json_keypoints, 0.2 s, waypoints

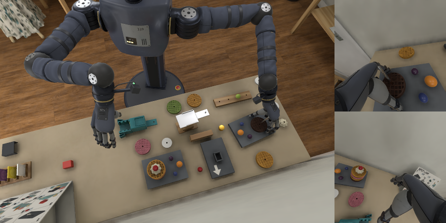R 568 9 261, 0 0 -100, 100 0 0, 96, tips 15 -12 123, 21 106 124, 4 106 125, -13 107 122, -28 104 102. L 390 628 35, 22 -17 -96, -62 -78 0, 95, tips 15 8 124, 23 -98 127, 6 -106 125, -10 -41 62, -21 -39 57. Camera 746 233 932, -37 -6 -92, -13 99 -2
{"right": {"points": [567.7, 9.4, 381.0, 509.7, 9.4, 261.0, 625.7, 9.4, 261.0], "thumb": [14.9, -11.9, 123.1], "index": [21.1, 105.6, 124.2], "middle": [3.9, 106.2, 125.3], "ring": [-12.6, 106.7, 121.6], "little": [-28.2, 104.3, 102.2]}, "left": {"points": [363.9, 648.8, 150.1, 354.0, 582.9, 34.9, 425.6, 673.2, 34.7], "thumb": [14.9, 8.0, 124.3], "index": [23.1, -98.2, 126.6], "middle": [6.3, -106.4, 124.8], "ring": [-9.9, -40.8, 61.9], "little": [-21.2, -38.6, 57.0]}}

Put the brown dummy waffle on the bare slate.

{"right": {"points": [568.0, 9.8, 380.9, 509.9, 9.8, 260.9, 625.9, 9.8, 260.9]}, "left": {"points": [364.1, 649.5, 149.4, 354.2, 583.4, 34.3, 425.6, 673.4, 33.8], "thumb": [15.0, 8.0, 124.3], "index": [23.3, -101.6, 125.8], "middle": [5.8, -104.9, 125.8], "ring": [-9.9, -41.9, 64.5], "little": [-20.6, -38.6, 58.9]}}
